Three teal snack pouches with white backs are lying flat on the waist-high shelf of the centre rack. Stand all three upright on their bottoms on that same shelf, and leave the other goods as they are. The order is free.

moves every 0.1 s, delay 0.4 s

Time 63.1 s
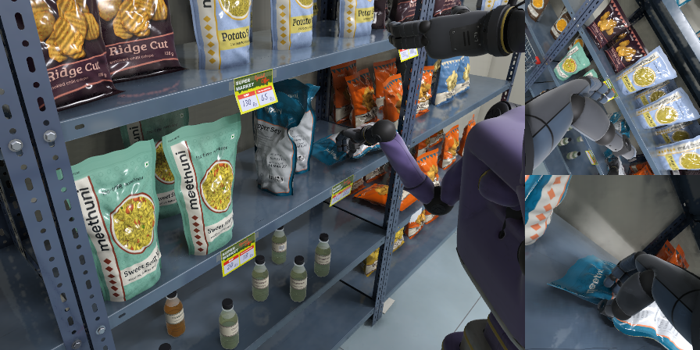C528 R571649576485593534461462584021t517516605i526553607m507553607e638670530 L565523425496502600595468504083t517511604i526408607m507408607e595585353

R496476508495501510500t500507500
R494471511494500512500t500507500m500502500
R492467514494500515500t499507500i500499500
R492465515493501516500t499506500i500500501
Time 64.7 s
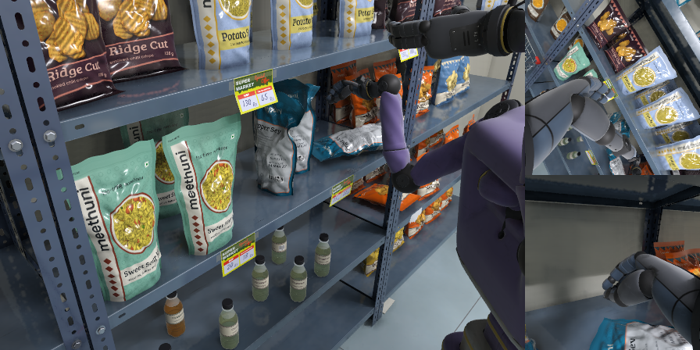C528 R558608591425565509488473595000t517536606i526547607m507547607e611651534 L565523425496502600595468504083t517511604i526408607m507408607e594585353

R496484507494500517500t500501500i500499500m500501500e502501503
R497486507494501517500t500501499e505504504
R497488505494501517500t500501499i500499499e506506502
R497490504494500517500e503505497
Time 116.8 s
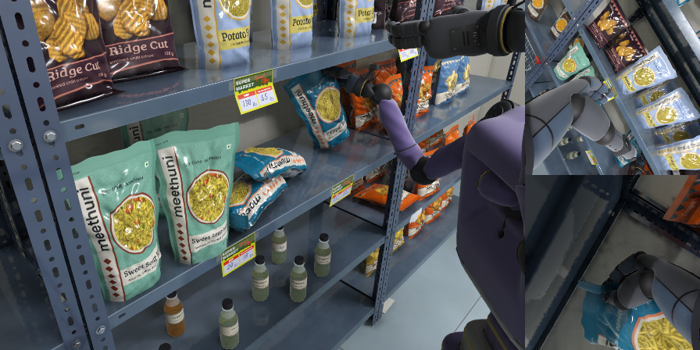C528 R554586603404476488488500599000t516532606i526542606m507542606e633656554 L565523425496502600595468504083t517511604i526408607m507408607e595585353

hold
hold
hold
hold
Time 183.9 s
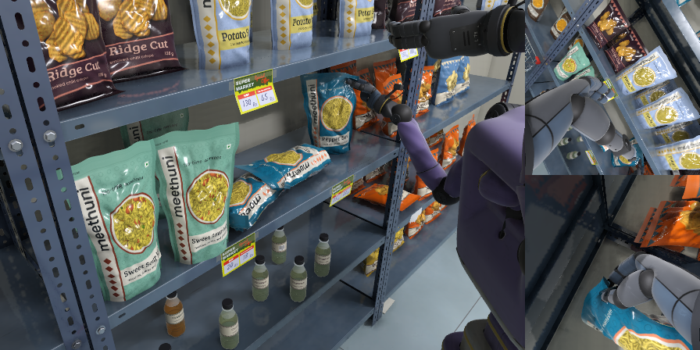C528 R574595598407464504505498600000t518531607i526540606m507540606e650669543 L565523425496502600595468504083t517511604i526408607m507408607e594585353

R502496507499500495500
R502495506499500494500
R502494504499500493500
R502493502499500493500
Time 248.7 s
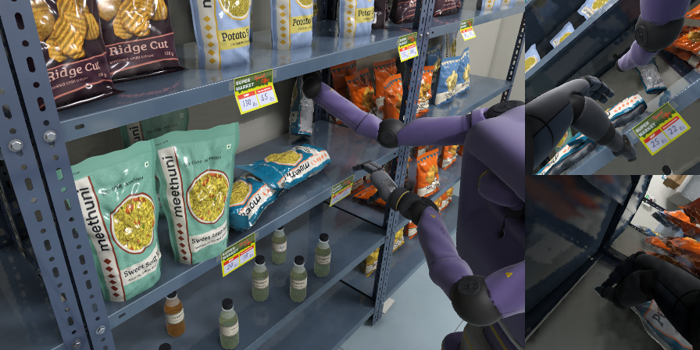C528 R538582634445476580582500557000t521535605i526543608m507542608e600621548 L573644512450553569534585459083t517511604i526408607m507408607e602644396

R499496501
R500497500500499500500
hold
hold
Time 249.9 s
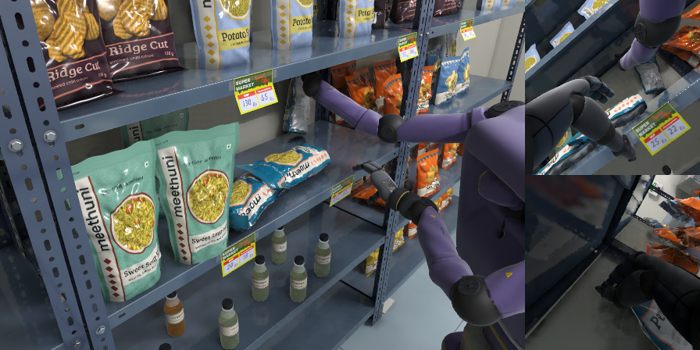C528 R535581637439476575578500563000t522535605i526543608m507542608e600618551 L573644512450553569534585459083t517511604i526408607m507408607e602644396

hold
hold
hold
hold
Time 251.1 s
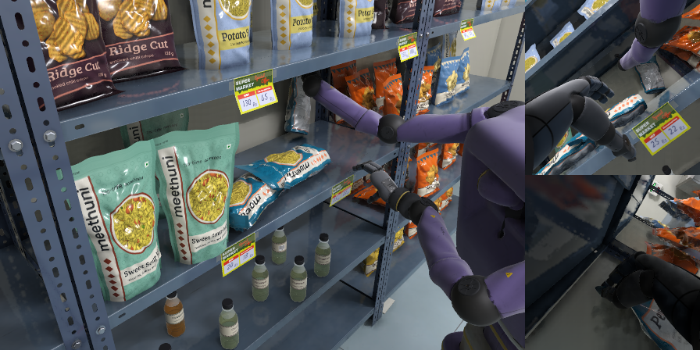C528 R535581637439476575578500563000t522535605i526543608m507542608e600618551 L573644512450553569534585459083t517511604i526408607m507408607e602644396

hold
hold
hold
hold
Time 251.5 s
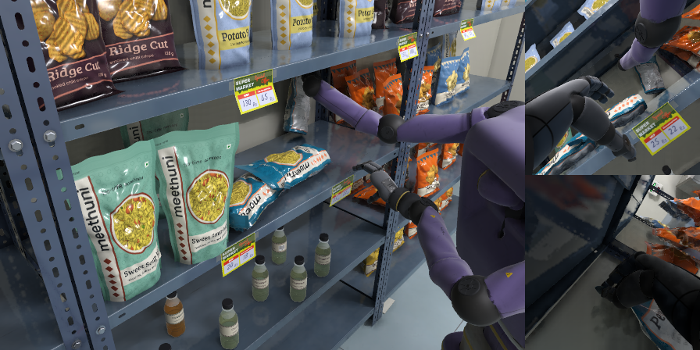C528 R535581637439476575578500563000t522535605i526543608m507542608e600618551 L573644512450553569534585459083t517511604i526408607m507408607e602644396

hold
hold
hold
hold
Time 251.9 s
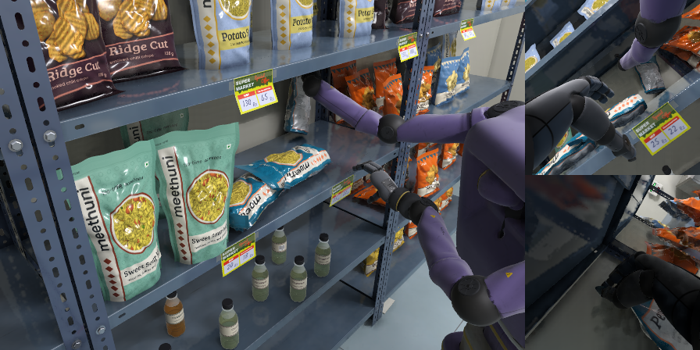C528 R535581637439476575578500563000t522535605i526543608m507542608e600618551 L573644512450553569534585459083t517511604i526408607m507408607e602644396

hold
hold
hold
hold
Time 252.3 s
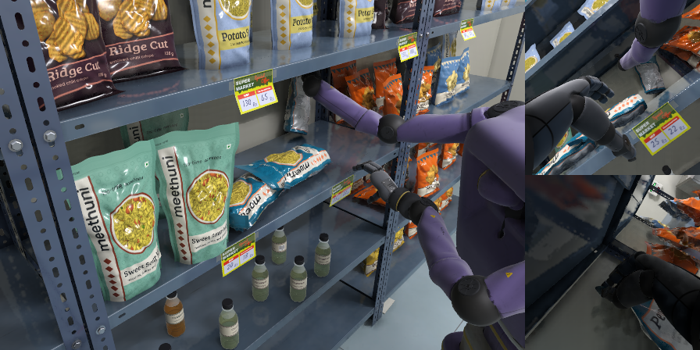C528 R535581637439476575578500563000t522535605i526543608m507542608e600618551 L573644512450553569534585459083t517511604i526408607m507408607e602644396

hold
hold
hold
hold
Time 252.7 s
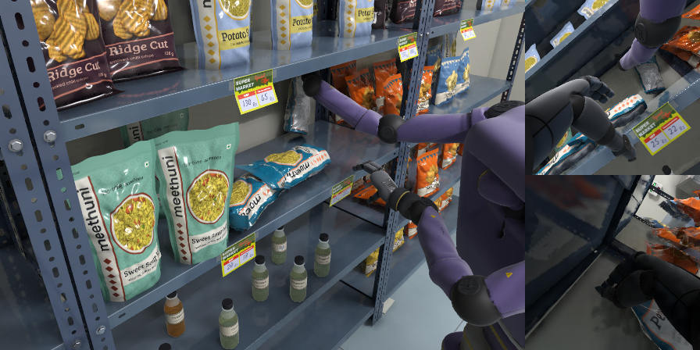C528 R535581637439476575578500563000t522535605i526543608m507542608e600618551 L573644512450553569534585459083t517511604i526408607m507408607e602644396

hold
hold
hold
hold
hold
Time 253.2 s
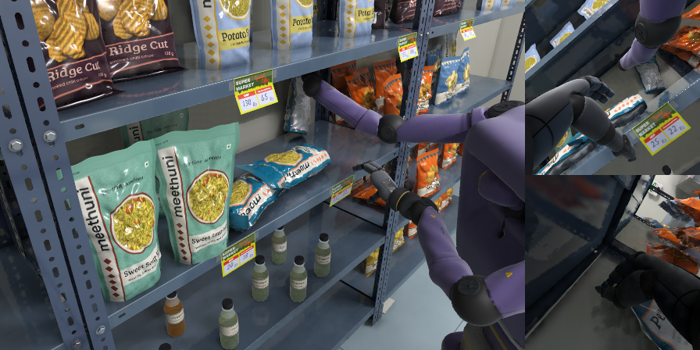C528 R535581637439476575578500563000t522535605i526543608m507542608e600618551 L573644512450553569534585459083t517511604i526408607m507408607e602644396

hold
hold
hold
hold
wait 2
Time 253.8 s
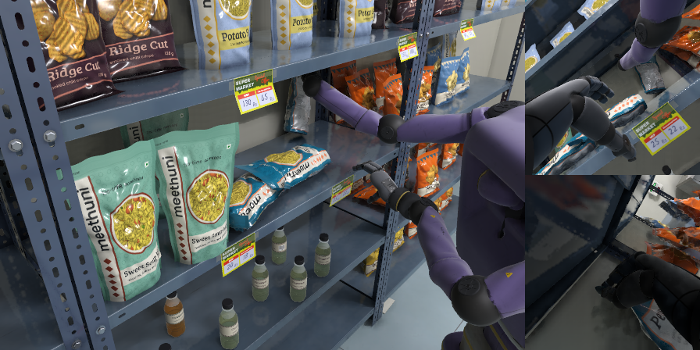C528 R535581637439476575578500563000t522535605i526543608m507542608e600618551 L573644512450553569534585459083t517511604i526408607m507408607e602644396

hold
hold
hold
hold
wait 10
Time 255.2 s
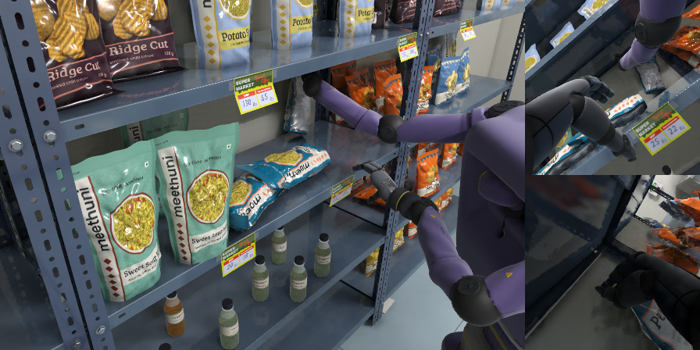C528 R535581637439476575578500563000t522535605i526543608m507542608e600618551 L573644512450553569534585459083t517511604i526408607m507408607e602644396

hold
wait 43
R502499498
R502501498501499500500
R502504498501499501500
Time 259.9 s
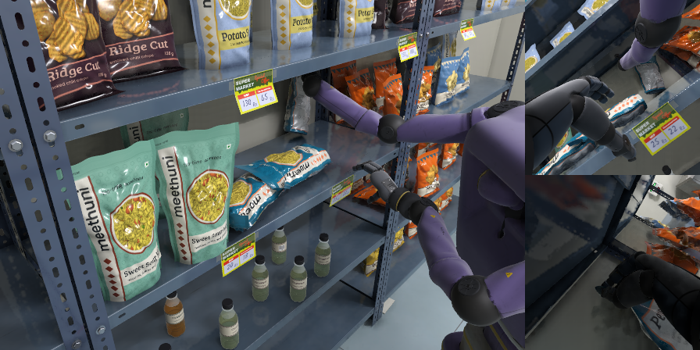C528 R535581637439476575578500563000t522535605i526543608m507542608e600618551 L573644512450553569534585459083t517511604i526408607m507408607e602644396

R502504497501498501500
R499503494501497501500
R497502491501496501500
R494501487501495501500
R491501484501494501500
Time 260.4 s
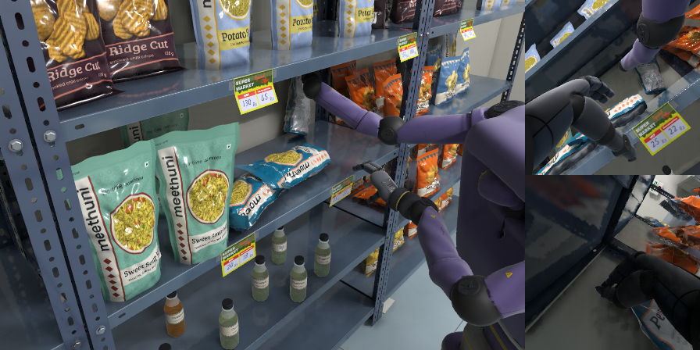C528 R535583637438475575577500564000t522535605i526542608m507542608e601619551 L573644512450553569534585459083t517511604i526408607m507408607e602644396

R490501482501493501500
R491501481501493501500
R491502482501494501500
R490503482501495501500
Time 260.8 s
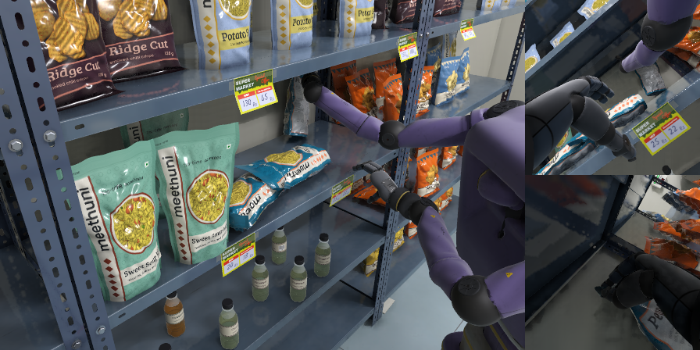C528 R533585634435473571574500568000t522535605i526542608m507542608e601623550 L573644512450553569534585459083t517511604i526408607m507408607e602644396

R489504482501495500500
R489504481500495500500
R490504481500495501500
R492504483501496501500
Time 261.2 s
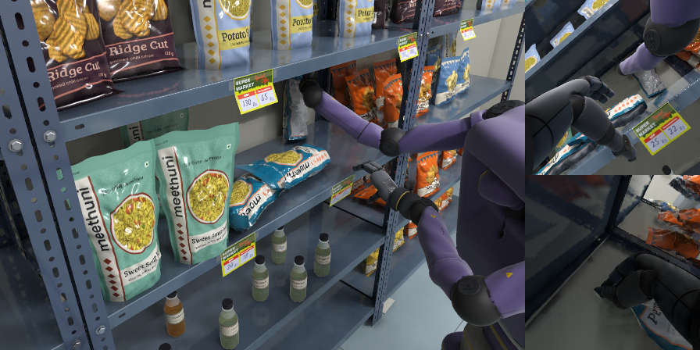C528 R528587627429471564567500575000t521535605i526542608m507542608e601627547 L573644512450553569534585459083t517511604i526408607m507408607e602644396

R494503488501497501500
R496501491
hold
hold
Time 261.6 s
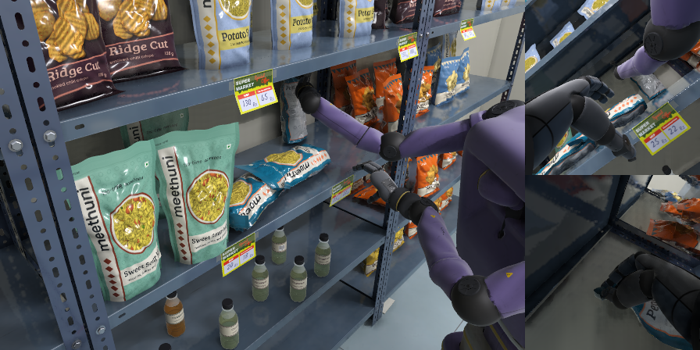C528 R522589619424470558561500579000t521535605i526542608m507542608e601630544 L573644512450553569534585459083t517511604i526408607m507408607e602644396

hold
hold
hold
hold
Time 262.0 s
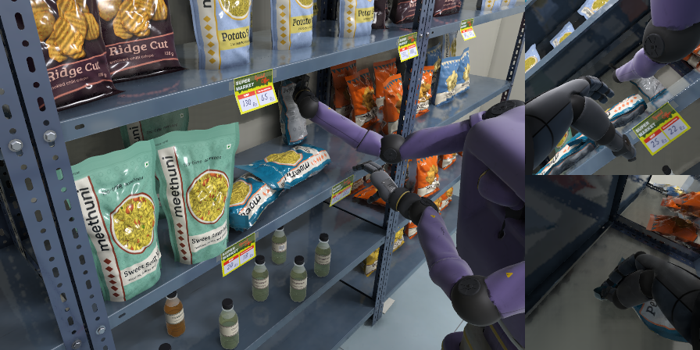C528 R520591615423469556559500581000t521535605i526542608m507542608e601631542 L573644512450553569534585459083t517511604i526408607m507408607e602644396

R501498499
hold
hold
hold
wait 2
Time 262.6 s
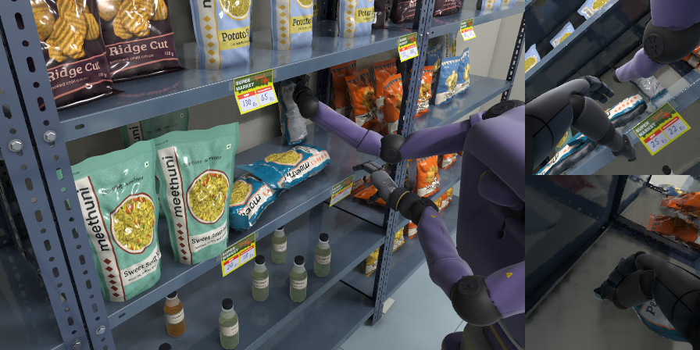C528 R520591616423469556559500581000t521535605i526542608m507542608e601631542 L573644512450553569534585459083t517511604i526408607m507408607e602644396

hold
hold
hold
hold
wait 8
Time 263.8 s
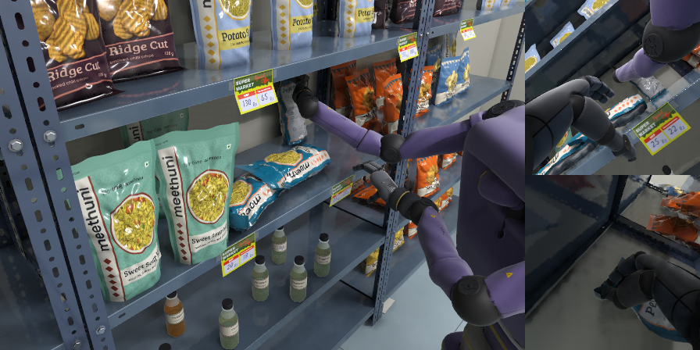C528 R520591616423469556559500581000t521535605i526542608m507542608e601631542 L573644512450553569534585459083t517511604i526408607m507408607e602644396

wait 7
Rt499522489i500481487m500489493
R503498499t498510496i500493494m500499497
Rt496490501i500511499m500511499
Rt496481501i500525501m500519500
Rt497478500i500522499m500518499
Ri500515499m500513499
Rt500493500i500506499m500506499
Rt500499501i500502500m500502500
Rt500501500
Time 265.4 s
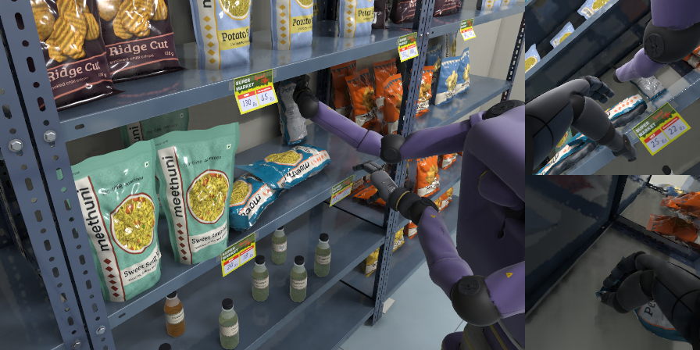C528 R520591616423469556559500581016t517524606i526556608m507556608e601631542 L573644512450553569534585459083t517511604i526408607m507408607e602644396

hold
Rt500501500
hold
R503497498
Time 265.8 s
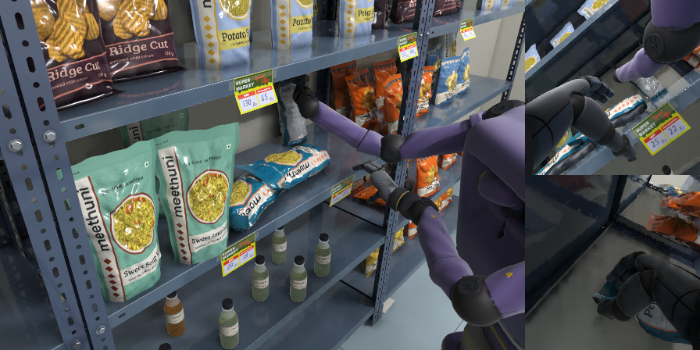C528 R520591616423469556559500581036t517514606i526566607m507566607e601631542 L573644512450553569534585459083t517511604i526408607m507408607e602644396

hold
R503498498
hold
R503498498
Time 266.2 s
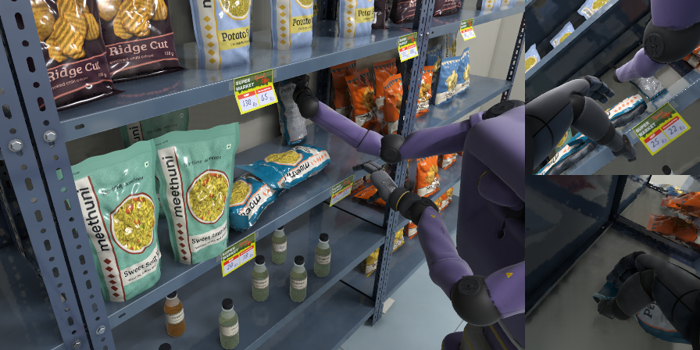C528 R520591616423469556559500581035t517515606i526566607m507566607e601631542 L573644512450553569534585459083t517511604i526408607m507408607e602644396

hold
R503498499
hold
hold
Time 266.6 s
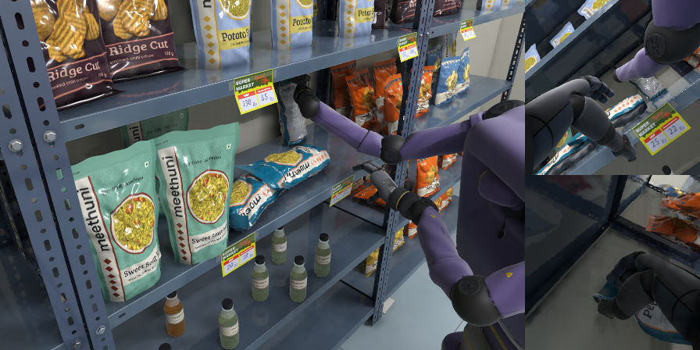C528 R520591616423469556559500581035t517515606i526566607m507566607e601631542 L573644512450553569534585459083t517511604i526408607m507408607e602644396

R502498498
hold
hold
hold
hold
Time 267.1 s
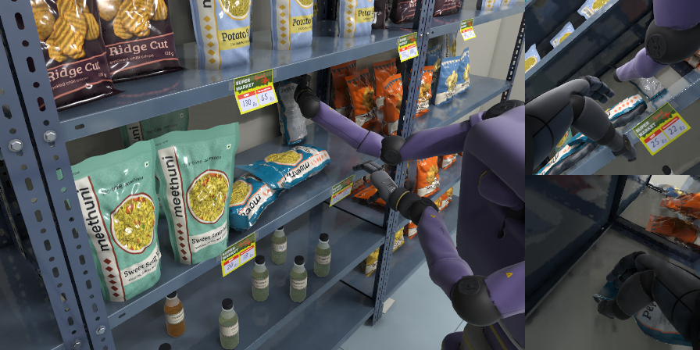C528 R521591616423469556559500581035t517515606i526566607m507566607e601632542 L573644512450553569534585459083t517511604i526408607m507408607e602644396

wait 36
R502498497t500495500i500505500m500505500
R502498495
R503498493i500504500m500504500
R504498492
R505498491e499505492
R506498491
R509497490
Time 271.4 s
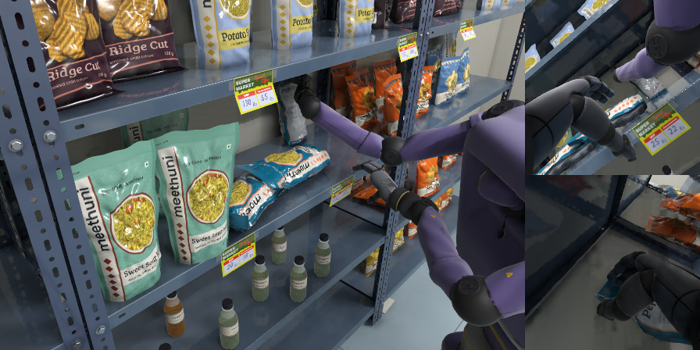C528 R521591615423469556559500581043t517511606i526570607m507570607e601633542 L573644512450553569534585459083t517511604i526408607m507408607e602644396

R512497489500501500500
R515497488499502500500
R517497486499503500500
R520497484500503499500
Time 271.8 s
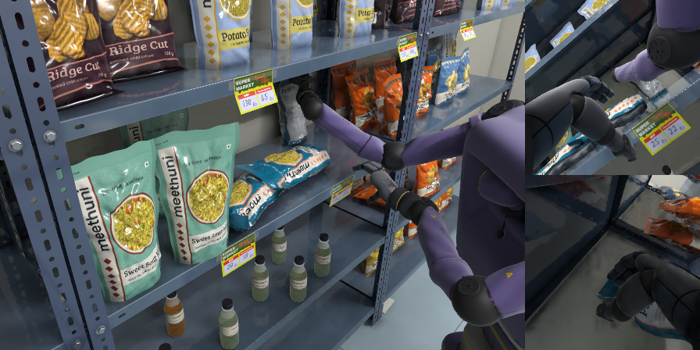C528 R523591611423469556559500581044t516510606i526570607m507570607e602635539 L573644512450553569534585459083t517511604i526408607m507408607e602644396

R522497484500503499500
R525497483499503500500
R529497481499503499500e511518491
R533497480499503499500e516520497
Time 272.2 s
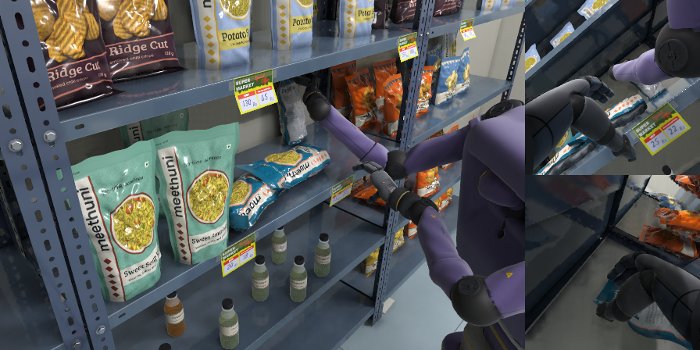C528 R529591606425470559561500579044t516510606i526570607m507570607e603641535 L573644512450553569534585459083t517511604i526408607m507408607e602644396

R534498480499502499500e518518501
R528498484499502499500e516514505
R520498488e510508503
R511498494e504504500
